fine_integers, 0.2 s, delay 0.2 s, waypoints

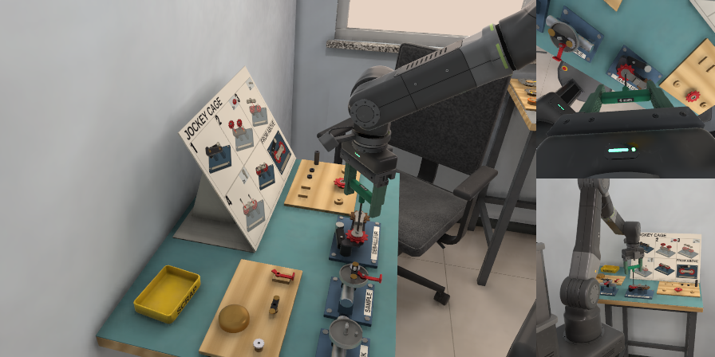R 499 91 138, 0 -1 -100, 93 -38 0, 75. Base. Camera 152 750 635, 57 -63 -53, -74 -68 1
49862,9101,13767,26031,17545,-110,7500,0,0,0

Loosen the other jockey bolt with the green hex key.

49838,9124,13553,26337,17078,-116,6515,46,23,-3
